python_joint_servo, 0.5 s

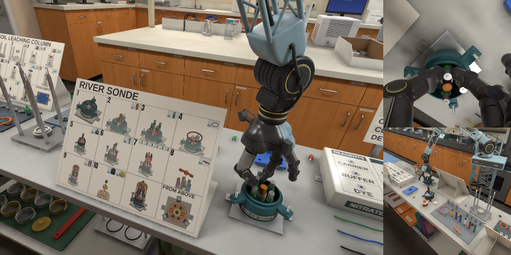R joints 50 49 -6 102 10 28 -4, 448 -558 84, 2 -3 -100, 50 -86 4, 9, tips 0 -17 175, 30 94 176, 0 15 178, -30 95 176. Torso joints 604. Base. Camera 3 -413 480, 86 6 -51, 11 -99 6
arm.servo_j([0.880, 0.854, -0.111, 1.776, 0.178, 0.480, -0.063])
arm.gripper.move(0.009)
arm.move_thumb(0.000, -0.017, 0.175)
arm.move_index(0.030, 0.094, 0.176)
arm.move_middle(0.000, 0.015, 0.178)
arm.move_ring(-0.030, 0.095, 0.176)
torso.move(0.604)
base.move(0.000, 0.000, 0.000)

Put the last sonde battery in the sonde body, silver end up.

arm.servo_j([0.880, 0.853, -0.111, 1.777, 0.178, 0.480, -0.063])
arm.gripper.move(0.016)
arm.move_thumb(0.000, -0.021, 0.175)
arm.move_index(0.030, 0.096, 0.175)
arm.move_middle(0.000, 0.019, 0.178)
arm.move_ring(-0.030, 0.098, 0.175)
